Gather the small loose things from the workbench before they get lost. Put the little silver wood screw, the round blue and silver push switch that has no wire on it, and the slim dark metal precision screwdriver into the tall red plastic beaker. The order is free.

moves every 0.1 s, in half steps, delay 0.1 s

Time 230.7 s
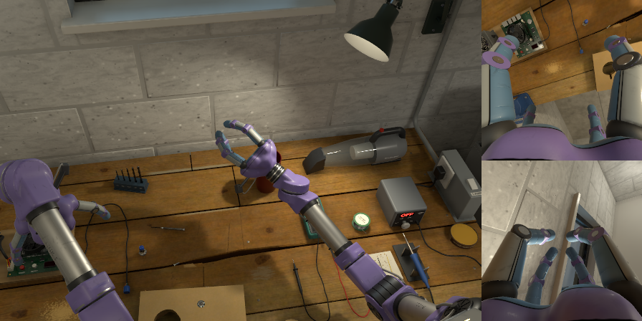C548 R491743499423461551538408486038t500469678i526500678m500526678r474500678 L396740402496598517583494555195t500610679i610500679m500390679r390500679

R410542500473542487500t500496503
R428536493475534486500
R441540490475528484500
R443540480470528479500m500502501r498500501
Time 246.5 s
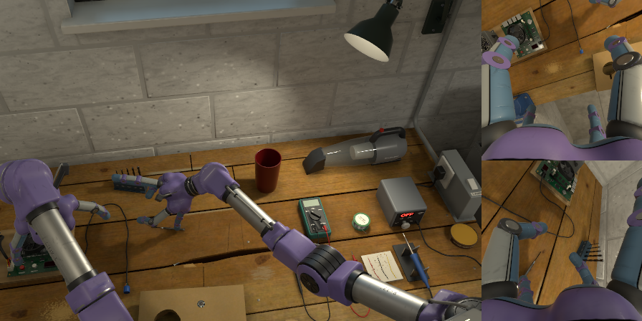C548 R429791465418557505505500600064t500451679i645500658m500535666r360499663 L396739402496598517583494555195t500610679i610500679m500390679r390500679

Rt500512487
Rt500512491m500494499
Rt500509495m500494499
Rt500506499m500496500
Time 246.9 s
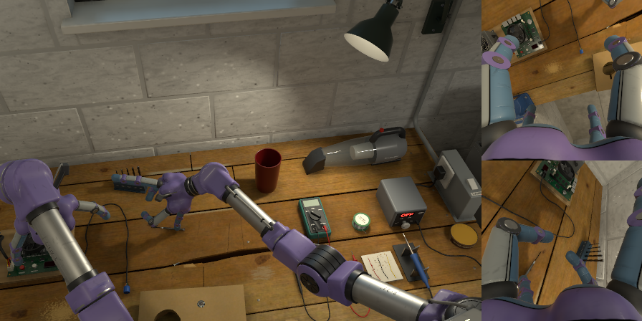C548 R429791464418557504505500600038t500467664i645500658m500525663r360500663 L395740402496598517583494555195t500610679i610500679m500390679r390500679

Rt500504499
Rt500504500
Rt500504500
Rt500502500m500498499
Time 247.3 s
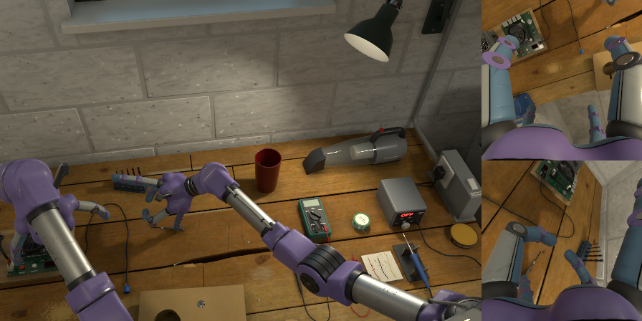C548 R429791464418557504505500600027t500474663i645500658m500521663r360500663 L395740402496598517583494555195t500610679i610500679m500390679r390500679

R509502500t500503498i495500505m500494497r498500498
R521502499i492500506r502500501
R541504497t500502498r504500503
R564504495t500501501i503500497m500504502r492500493
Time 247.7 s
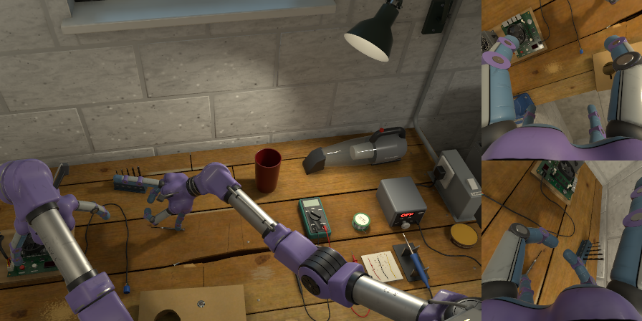C548 R431791464418557505506500600019t500478661i643500660m500517661r363500665 L395740402496598517583493555195t500610679i610500679m500390679r390500679

R579504493i507500495r487500490
R581504492
R579508491498498499500i505500496r490500491
R581510492i504500496r492500493
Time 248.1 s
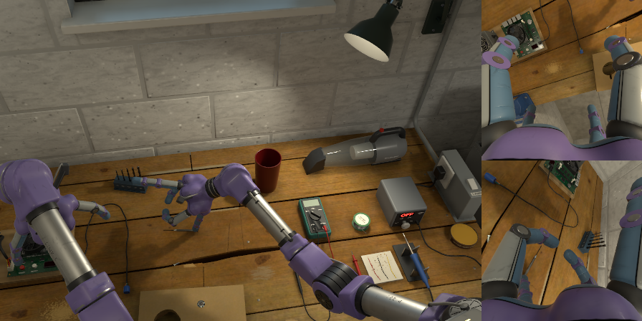C548 R446791463418557505506499600021t500479662i642500661m500520662r361500663 L395739402496598517583493555195t500610679i610500679m500390679r390500679

R570508491i503500497r491500492
R555508495r490500491
R532508497r490500490
Rr490500491
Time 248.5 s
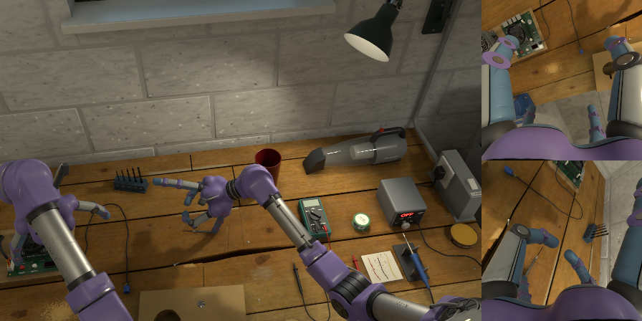C548 R461791462419558505506500600022t500479662i645500658m500521663r358500661 L395740402496598517583493555195t500610679i610500679m500390679r390500679

R504508500r491500492
Rr492500493
Rr490500490
R500508500r490500490
